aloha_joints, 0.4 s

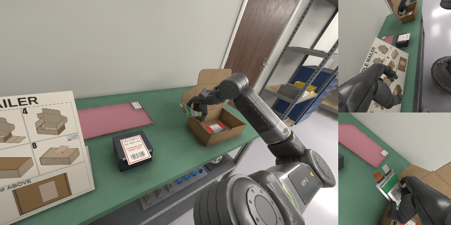R joints 121 126 -80 120 79 -84 20, 251 -588 125, 1 0 -100, 88 -48 1, 15, tips 17 28 106, 18 73 110, 7 44 61, -11 43 56, -22 42 51. L joints 116 34 -66 97 112 -93 -3, 429 77 264, -5 17 -99, -25 95 17, 41, tips 15 -19 124, 24 -75 125, 7 -75 125, -10 -40 66, -21 -39 59. Torso joints 180. Base. Head -58 28. Camera 125 -79 461, 37 -75 -55, -84 -52 14
[2.025, 0.587, -1.158, 1.689, 1.955, -1.618, -0.056, 0.43, 0.015, -0.019, 0.124, 0.024, -0.075, 0.125, 0.007, -0.075, 0.125, -0.010, -0.040, 0.066, -0.021, -0.039, 0.059, 2.105, 2.197, -1.398, 2.092, 1.383, -1.473, 0.342, 0.16, 0.017, 0.028, 0.106, 0.018, 0.073, 0.110, 0.007, 0.044, 0.061, -0.011, 0.043, 0.056, -0.022, 0.042, 0.051, 0.180, 0.000, 0.000, 0.000, -1.020, 0.496]

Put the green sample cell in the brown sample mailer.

[2.025, 0.588, -1.157, 1.690, 1.955, -1.618, -0.056, 0.43, 0.015, -0.018, 0.124, 0.024, -0.075, 0.125, 0.007, -0.075, 0.125, -0.010, -0.040, 0.066, -0.021, -0.039, 0.059, 2.116, 2.255, -1.389, 1.791, 1.421, -1.435, 0.003, 0.00, 0.017, 0.034, 0.103, 0.018, 0.061, 0.104, 0.006, 0.045, 0.063, -0.011, 0.043, 0.055, -0.021, 0.041, 0.051, 0.180, 0.000, 0.000, 0.000, -1.019, 0.495]
